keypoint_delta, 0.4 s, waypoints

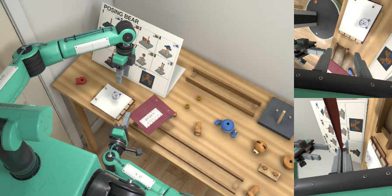R -140 1405 762, 26 3 96, 4 100 -4, 2. L -157 1316 896, -13 93 -35, 41 37 83, 50. Base. Camera 1522, -4 86 52, 100 4 0

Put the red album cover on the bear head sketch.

R624484443395502503394493505 L506535510536478424565443434 B500500500
